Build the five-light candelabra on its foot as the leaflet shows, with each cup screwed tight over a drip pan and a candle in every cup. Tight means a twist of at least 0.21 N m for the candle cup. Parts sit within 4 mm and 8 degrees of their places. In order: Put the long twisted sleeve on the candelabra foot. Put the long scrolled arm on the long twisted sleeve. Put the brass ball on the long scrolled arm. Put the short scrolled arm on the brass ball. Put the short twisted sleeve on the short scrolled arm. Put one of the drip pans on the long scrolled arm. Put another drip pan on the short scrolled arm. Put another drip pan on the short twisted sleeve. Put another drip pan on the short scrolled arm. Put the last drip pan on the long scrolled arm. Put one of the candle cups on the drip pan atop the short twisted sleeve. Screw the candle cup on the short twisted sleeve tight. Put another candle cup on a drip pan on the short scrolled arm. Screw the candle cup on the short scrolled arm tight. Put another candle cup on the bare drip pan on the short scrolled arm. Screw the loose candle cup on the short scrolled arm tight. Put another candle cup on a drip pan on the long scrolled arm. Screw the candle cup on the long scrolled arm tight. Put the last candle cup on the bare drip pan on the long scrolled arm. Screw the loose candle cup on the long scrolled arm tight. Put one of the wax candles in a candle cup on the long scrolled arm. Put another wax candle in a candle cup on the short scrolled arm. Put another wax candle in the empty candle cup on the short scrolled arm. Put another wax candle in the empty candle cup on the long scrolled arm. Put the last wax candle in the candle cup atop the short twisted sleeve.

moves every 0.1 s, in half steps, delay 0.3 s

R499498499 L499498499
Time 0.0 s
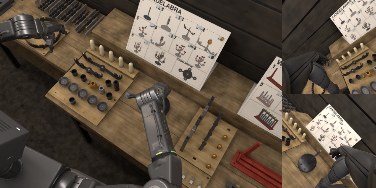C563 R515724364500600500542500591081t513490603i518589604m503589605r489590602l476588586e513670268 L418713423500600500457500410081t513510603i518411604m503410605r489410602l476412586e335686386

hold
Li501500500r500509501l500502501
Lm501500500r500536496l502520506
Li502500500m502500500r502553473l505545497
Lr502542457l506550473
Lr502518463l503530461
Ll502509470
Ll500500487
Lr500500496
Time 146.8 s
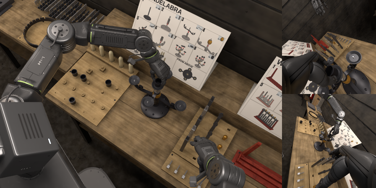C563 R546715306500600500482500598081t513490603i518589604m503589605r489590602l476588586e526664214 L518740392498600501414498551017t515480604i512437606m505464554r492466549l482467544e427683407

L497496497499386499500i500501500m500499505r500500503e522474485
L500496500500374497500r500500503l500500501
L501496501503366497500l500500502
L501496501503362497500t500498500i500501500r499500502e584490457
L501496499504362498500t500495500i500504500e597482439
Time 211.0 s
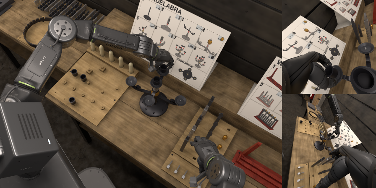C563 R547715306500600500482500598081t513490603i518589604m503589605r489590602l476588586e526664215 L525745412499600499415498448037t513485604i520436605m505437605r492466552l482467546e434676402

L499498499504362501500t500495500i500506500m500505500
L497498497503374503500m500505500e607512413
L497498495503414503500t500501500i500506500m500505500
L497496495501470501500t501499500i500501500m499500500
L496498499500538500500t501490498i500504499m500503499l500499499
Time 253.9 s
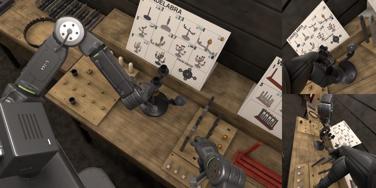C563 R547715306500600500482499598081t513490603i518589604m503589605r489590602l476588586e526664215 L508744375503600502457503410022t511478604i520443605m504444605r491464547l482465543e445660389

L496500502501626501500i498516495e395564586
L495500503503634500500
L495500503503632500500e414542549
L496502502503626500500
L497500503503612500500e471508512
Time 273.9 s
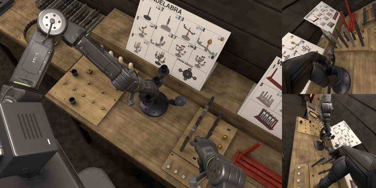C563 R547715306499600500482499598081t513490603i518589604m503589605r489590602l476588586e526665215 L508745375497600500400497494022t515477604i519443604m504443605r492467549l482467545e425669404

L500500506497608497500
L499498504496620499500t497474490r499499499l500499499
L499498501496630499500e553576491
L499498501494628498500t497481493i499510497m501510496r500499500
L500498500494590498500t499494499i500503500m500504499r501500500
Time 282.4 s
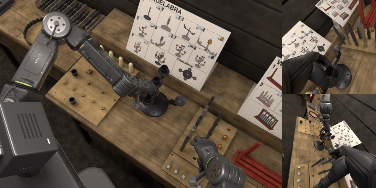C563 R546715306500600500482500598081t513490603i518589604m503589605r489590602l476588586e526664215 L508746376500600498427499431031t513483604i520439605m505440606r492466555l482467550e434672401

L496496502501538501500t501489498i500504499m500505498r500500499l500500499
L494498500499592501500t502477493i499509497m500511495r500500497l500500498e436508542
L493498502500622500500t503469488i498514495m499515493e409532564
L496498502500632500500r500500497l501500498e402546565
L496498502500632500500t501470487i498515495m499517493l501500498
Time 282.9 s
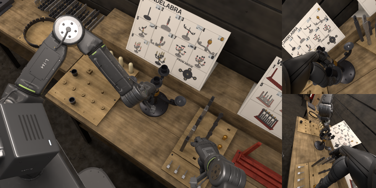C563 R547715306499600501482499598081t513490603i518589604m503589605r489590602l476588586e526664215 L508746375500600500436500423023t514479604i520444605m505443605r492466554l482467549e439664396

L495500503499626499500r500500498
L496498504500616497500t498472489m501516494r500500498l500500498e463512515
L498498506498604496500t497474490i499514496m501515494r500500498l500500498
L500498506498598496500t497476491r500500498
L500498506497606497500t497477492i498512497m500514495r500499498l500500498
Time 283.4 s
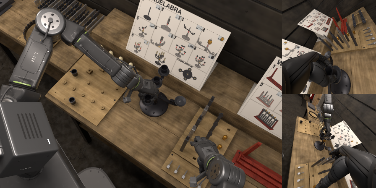C563 R547715306499600500482499598081t513490603i518589604m503589605r489590602l476588586e526664215 L508746375498600500400498509021t516477604i519444605m504443605r492466551l483467546e423670405

L499498504497620497500t496480493i498510497m500512496
L500498503496630499500t495482494i498509497m500510496l500499499e555578492
L500498503496634499500t496486496i499507498m500509497r499499499
L500498500496598499500t498494499i499503500m500504499r499500500
L500498500496548499500t500501500i500501500m500501500r500501500l500501500
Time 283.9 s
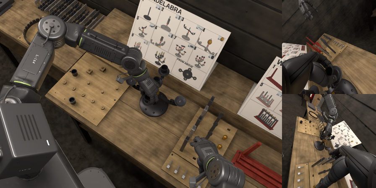C563 R546715306500600500482499598081t513490603i518589604m503589605r489590602l476588586e526664215 L508745375499600502448498585022t515478604i520444605m505443606r492466548l482467544e425685407

L500500500499478499500t500501500i500499500m500499500
L499500501500420500500t499501500i500499500m500498500r501500500e449476519
L496498502501384499500t499501500i500498500m500498500
L494496500501372499500t500504500i499496500m500496500r500500501l500500501e443426511
L497496497498380496500t499505500i499495500m500495500r499500503l500500502e467406495
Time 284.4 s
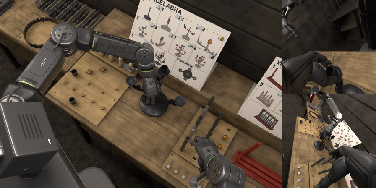C563 R547715306499600500482500598081t513490603i518589604m503589605r489590602l476588586e526664215 L509746376499600501458499591027t516481605i521441606m506441606r492466548l482467544e429688406

L497496495498392496500t498504500i499496499r499501503l501501503e492414485
L497498495497402497500i500499500r500500505l500499503e499448489
L497498495499398499500t498500500l500500503
L499496499500388497500m500500499
L501496501501378496500r500500502
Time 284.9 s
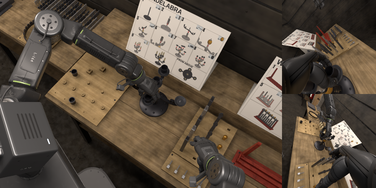C563 R547715306499600500482500598081t513490603i518589604m503589605r489590602l476588586e526664215 L508746376498600500402498519037t514485605i520436605m506436606r492467553l482467547e422672406

L501496501501370496500t500499500i500502500m500501500l500500502e571506475
L501496499503364497500t500495500i500506500m500505500e591486458
L500498497503364500500t500495500i500507500e612456428
L499498499506392500500t500495500m500505500e595448426
L496496499506436500500t500498500m500504500
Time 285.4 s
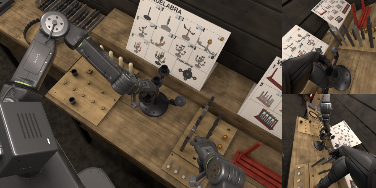C563 R546715306500600500482500598081t513490603i518589604m503589605r489590602l476588586e526664215 L508746376500600498420499439033t513484605i520439606m506438605r492466555l482468550e432672402

Lt501491498i499505498m499504499r500500499l500500499
Lt502479493i499511496m499509496r500500498l501500498
Lt503472489i498514495m499513494r500500497
L496498502t502475491i498513496m500511495l501500498
Lt502473489i497515495m500512495r500500498l501500498e504494496
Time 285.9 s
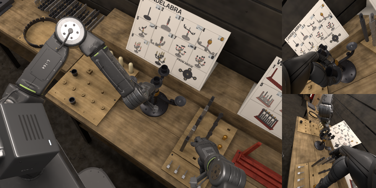C563 R547715306500600500482500598081t513490603i518589604m503589605r489590602l476588586e526664215 L508746375501600501458501409022t513479604i520445605m505443605r492466554l482468549e444666393

L496498502499502501500t502472489m500513495r500500498
L496498502500524500500r499500498l500500498e487486502
L496498502500560500500t503472488r499500498l500500498
L496498502500590500500e436514545
L496498502499604501500t502471488r500499498l500499498e417534560
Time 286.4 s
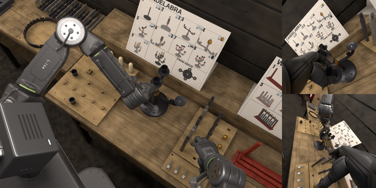C563 R547715306499600500482499598081t513490603i518589604m503589605r489590602l476588586e526664215 L508746375500600501451501413022t513478604i519445605m505443604r492467551l483467546e444664393

L497498503500608500500
L497498503499610499500e422536546
L496500502500610500500e433530537
L497500503499610499500r500499499l500499499e449530527
L497500503500600497500
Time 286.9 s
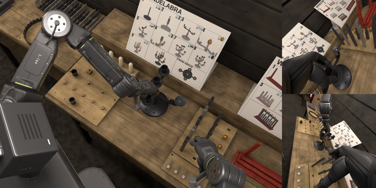C563 R546715306500600500482499598081t513490603i518589604m503589605r489590602l476588586e526664215 L508746375499600500406499465022t514478604i519445605m505443605r492466549l482466544e428669403

L499498504498582496500
L500498503498568496500
L500498503499560499500t500472489r500499499l500499500
L500498503499558499500
L500498503499558499500
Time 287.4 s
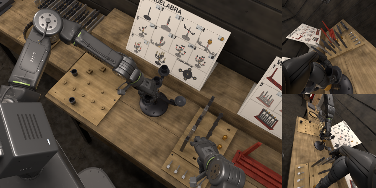C563 R546715306500600500482499598081t513490603i518589604m503589605r489590602l476588586e526664215 L508746375499600501406499534022t514478604i519444605m505443604r492465548l482466543e421674407

L500500503499560499500
L500498503499560499500
L500498503499558499500t499472488
L500500503499558499500e535524491
L500500503500558500500
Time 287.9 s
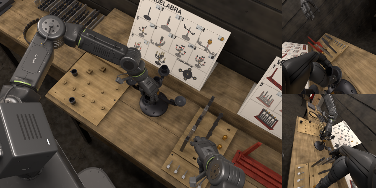C563 R546715306500600500482499598081t513490603i518589604m503589605r489590602l476588586e526664215 L508746375500600500429499571022t514478604i519444605m505443604r492464547l482465543e423685408

L501498501500558500500
L500498500500558500500e544512483
L501498501500558500500
L500498500500560500500t498472489
Re500500500 L500498500500560500500e552502474
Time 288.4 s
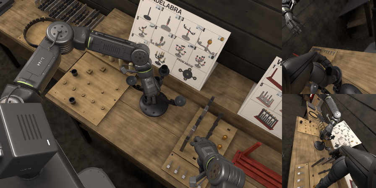C563 R546715306500600500482500598081t513490603i518589604m503589605r489590602l476588586e526664215 L508746375500600500466500594022t514478604i520444605m505443605r492464547l482465543e430689406

L500498500499546499500
L501498499500528500500
hold
L500498500
hold
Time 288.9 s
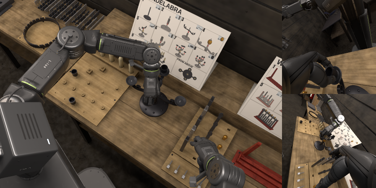C563 R547715306500600500482500598081t513490603i518589604m503589605r489590602l476588586e526664215 L508746375499600500503500600022t511478604i520444605m505442605r492464547l482465543e439690402

Lt501474490i499515495
L500498500499498499500t500487496i499507498m500507498
L500498500499494499500t501500500i499500500m500501500
L500500500501466499500t500501500i499499500m500499500e477488511
L500500500501424499500t500501500i499498500m500499500
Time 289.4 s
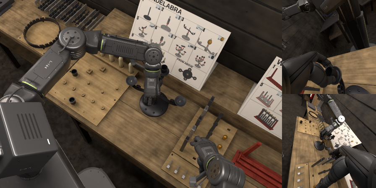C563 R547715306500600500482500598081t513490603i518589604m503589605r489590602l476588586e526664215 L508746376499600500504500600022t511478604i521445605m505442605r492464547l482465543e439690401

L499500501500390500500t500501500i499498500m500498500
L496498502499374499500t500503500i499498500m500497500e421456529
L494496500499374499500t501506500i500495500m500495500r500502502l500500502
L496496499498382496500t501505500r500502505l500502504
L498496496498390496500i500497499m500499500r500501505l500501503e493386475
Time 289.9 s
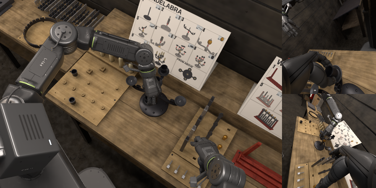C563 R547715306499600500482499598081t513490603i518589604m503589605r489590602l476588586e526665215 L509746376499600502450498586029t511481604i519439606m506439605r492464547l482465543e428685406

L497496495498404496500i500500499r500500503l501502504e519380458
L494496495497414497500i500501500r500500502e516418466
L494498495499422499500t500499500i500500501m500501500r500500503l501501503e502486494
L497498497500410497500t501497500e500542516
L500496503501392496500t501490499i500504499m500505499r500500501l500499500
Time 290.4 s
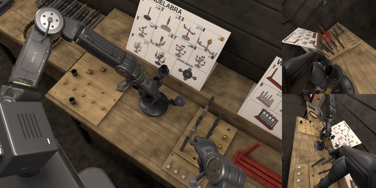C563 R547715306499600500482500598081t513490603i518589604m503589605r489590602l476588586e526664215 L508746376499600500403499523037t512485604i520436605m506436605r492466553l482467548e425664402

L502494504501406496500t500500501i500502499m500501500r500500501l500500501
L501494501501444496500t500502501i500501500
L500498497501478499500
Lt500501500
hold
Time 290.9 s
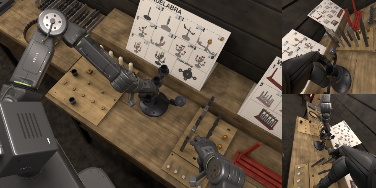C563 R547715306500600500482500598081t513490603i518589604m503589605r489590602l476588586e526664215 L508746376500600500408500461032t513482605i520438605m506438605r492466555l482467550e428670404

Lt500498500i500501500m500501500l500500499
hold
L499498499t501489498i500505499m500505499r500500499
L500498497t500496500i500503500m500503500r499500500
Lt500501500i500504500m500504500
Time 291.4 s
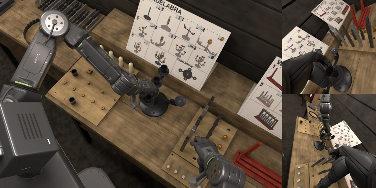C563 R547715306500600500482500598081t513490603i518589604m503589605r489590602l476588586e526664215 L508746376500600500409500458031t513482605i520438605m506439605r492466556l482467550e429670403

L499498499500502500500t500498499i501500500m499500500
Lt502484496i500505499m500505498r500500499l500500499
L497498497500508500500t503472491i499511497m500510496r501500497l500500498
L499498499500514500500t504468487i498515496m500514495l501500498
L499498499500526500500t504470487i498515495r500500498l501499498
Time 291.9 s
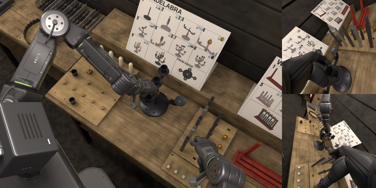C563 R547715306500600500482500598081t513490603i518589604m503589605r489590602l476588586e526664215 L508746375500600500409500459025t512479604i520442605m505442605r491466555l482467550e429670403

L499498499500536500500t504469487i498516495m499515494r500500498l501499498
L499498499500544500500r500500498l500500498
L499498499500548500500r500500498l500500498e477512511
L499498499499550499500
L499498499499550499500i497516495r500500498l500500498
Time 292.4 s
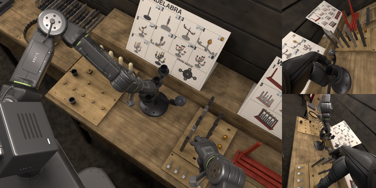C563 R547715306500600500482500598081t513490603i518589604m503589605r489590602l476588586e526664215 L508746375500600500402500478022t513477604i521442605m505443605r492466551l483467546e426670404

L499498499499548499500e488514508
L499498499501548499500e489524509
L499498499501548499500r500499499l500499499
L497498497500548500500
L497498497500550500500
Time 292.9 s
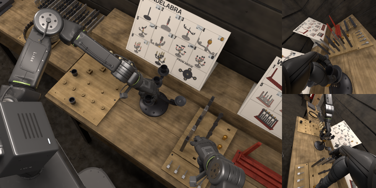C563 R547715306500600500482500598081t513490603i518589604m503589605r489590602l476588586e526664215 L508746375500600500401500515022t513477604i520442605m504443605r492466549l482467544e422673407

L497498497500550500500t501469486r499499499l500499499
L497498497499550499500
L497498497499550499500
L497498497500550500500
L497498497500548500500
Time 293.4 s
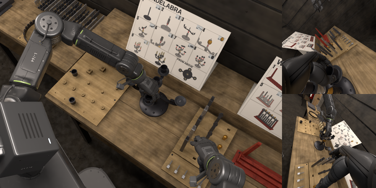C563 R547715306500600500482500598081t513490603i518589604m503589605r489590602l476588586e526664215 L508746376500600500413500550022t514477604i520442605m504443605r491465547l482465543e421680408

L497498497500542500500
L497498497500486500500
Lt499470486r500499499
hold
hold
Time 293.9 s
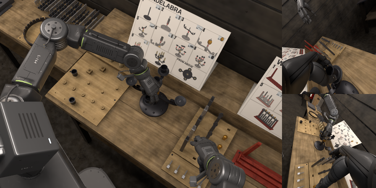C563 R547715306500600500482500598081t513490603i518589604m503589605r489590602l476588586e526664215 L509746376499600500429500571021t515477604i519442605m504444605r491465547l482465542e423686408

hold
L499498499500496500500t500482494i499509497m501508497
L497498497500490500500t500498500i500501500m500501500
L497498497501488499500t500501500i500499500m500499500
L496498499501484499500t500501500i500498500m499498500e503482497
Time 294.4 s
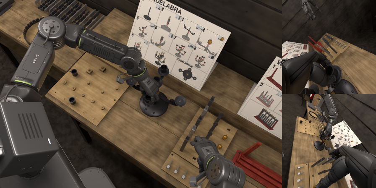C563 R547715306500600500482500598081t513490603i518589604m503589605r489590602l476588586e526664215 L508746376500600499422500563022t513477604i520442605m504443605r491464547l482465542e421685409

L497498500501468499500t500501500i500498500m500498500
L497498500500450500500t500499500i500499500m500499500
L499498499500438500500t501505500i500496500m500496500r500501501l500500501
L497498497500436500500t501504500m501498500l500501503
L499498499501454499500i500498500r500500504l501502505
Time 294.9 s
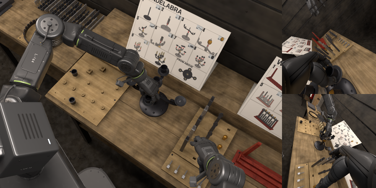C563 R547715306500600500482500598081t513490603i518589604m503589605r489590602l476588586e526664215 L508746376500600500409500542028t512480605i520439605m504440605r491464547l482465542e421679408

Lt500501500i500501500m501500500r500501503l500501503
L499498499r500501506
Lr500501504l500500501
Lr500501504
Lt500497500i500503500m500502500l501501503
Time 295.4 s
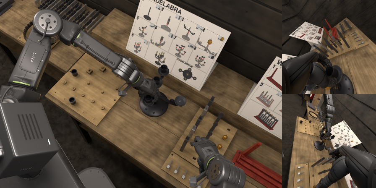C563 R547715306500600500482500598081t513490603i518589604m503589605r489590602l476588586e526664215 L508745376500600501402500518033t513484605i520437605m505438605r492466553l481466546e421673407

L498500496t500495500i500505500m500505500r500500501
Li500502500m500501500
Lt501486497i499506499m500506498r500499499l500499500
L499500499499502501500t502475492i499511497m500511496r500500497l500500498
Lt503469487i498515495m499514494l501500498
L499498499500504500500r500500498l501500498
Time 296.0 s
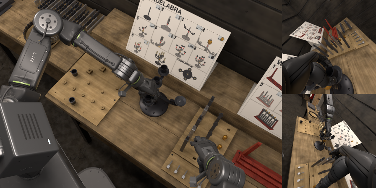C563 R547715306500600500482500598081t513490603i518589604m503589605r489590602l476588586e526664215 L508746375500600501402500518025t513479605i520442605m505441605r492466555l482467549e422673407

L499498499500508500500t503470487i498515495m500515494r500500498l501499498
L499498499500512497500r500500498
L499498499499514499500r500500498l500500498
L499498499500516500500r500500498l500500498
L500498497500518500500
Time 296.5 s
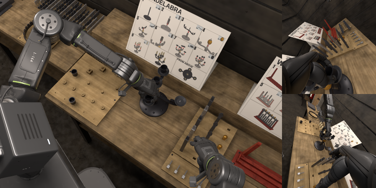C563 R547715306500600500482500598081t513490603i518589604m503589605r489590602l476588586e526664215 L508746375500600500403500522022t514477604i520443605m505443604r492466551l483466546e421674407

L498498496500518500500m499514495r500499498l500499498e503502500
L497498497500516500500
L497498497500516500500t499470487r500499498
L497498497500512500500
L497498497500508500500
